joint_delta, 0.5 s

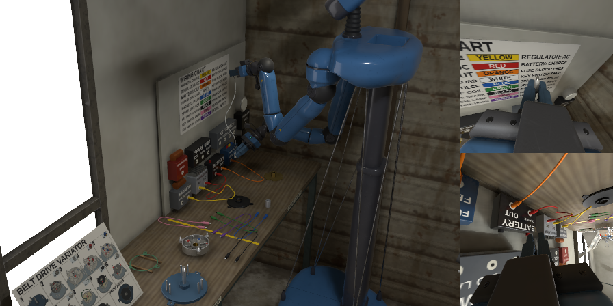R joints -8 2 97 38 -59 120, 563 -26 151, 53 61 -59, -82 55 -17, 11. L joints -29 34 130 -7 -94 2, 589 -29 572, 88 -33 -33, -35 -94 0, 11. Torso joints 788. Base. Camera -474 2189 1256, 40 -82 -41, -90 -44 1

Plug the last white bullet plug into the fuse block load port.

R489496535422471393490 L496451500480514511490
